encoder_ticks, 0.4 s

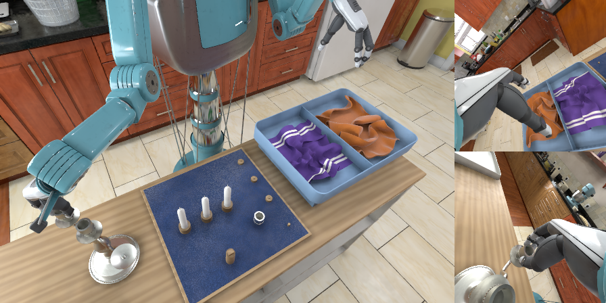R joints 28 16 53 72 -49 -103 89, 248 -635 185, 0 1 -100, -89 -45 0, 24, tips 15 28 124, 24 67 125, 5 67 124. L joints 30 1 -21 123 -3 -114 20, 449 126 371, 0 0 -100, -100 0 0, 96, tips 15 12 123, 21 -106 124, 4 -106 125. Torso joints 480. Base. Camera 702 -559 713, -46 46 -75, 69 72 2
2369,2235,2647,2872,1486,871,3061,24,15,28,124,24,67,125,5,67,124,2388,2059,1804,3442,2018,751,2279,96,15,12,123,21,-106,124,4,-106,125,480,0,0,2048

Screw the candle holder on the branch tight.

2119,2187,2604,3161,1779,1068,2598,39,15,20,124,24,75,125,7,74,125,2388,2059,1805,3443,2019,751,2278,96,15,12,123,21,-106,124,4,-106,125,480,0,0,2048
